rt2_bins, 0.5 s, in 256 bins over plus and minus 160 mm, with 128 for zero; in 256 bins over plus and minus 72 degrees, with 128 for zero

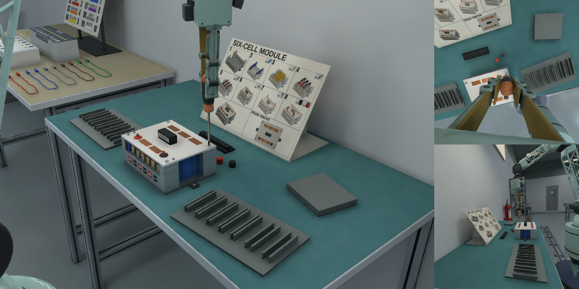R 202 -638 265, 0 0 -100, -93 36 0, 30. Camera -680 3 668, 71 -53 -46, -60 -80 0

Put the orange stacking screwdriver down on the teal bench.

0 150 118 140 129 127 145 234
